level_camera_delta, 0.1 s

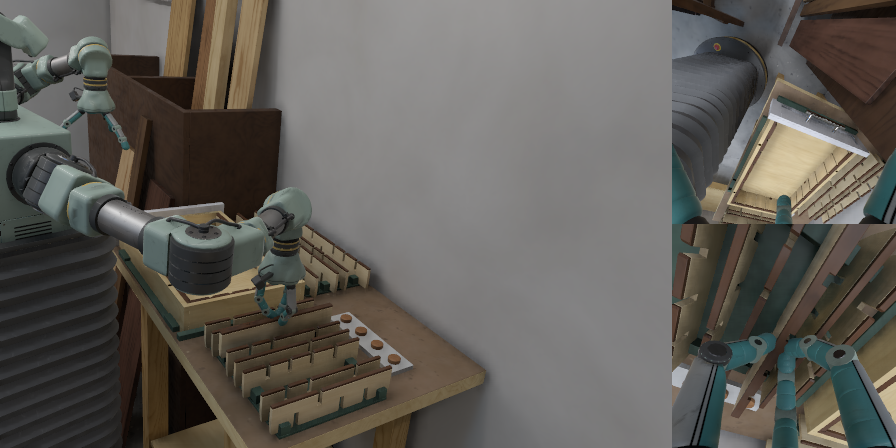R -53 631 1054, 0 100 0, -56 0 83, 5, tips 0 -17 146, 7 5 143, -3 5 145. L -617 450 1576, 0 100 0, 0 0 100, 142, tips 0 109 127, 95 -55 129, -95 -55 129. Base. Camera 715, 4 37 93, 99 -11 0

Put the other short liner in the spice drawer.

R500497499500500500516t500525485i475485479m526482475 L500500500t500500500i501499499m499499499 B500500500
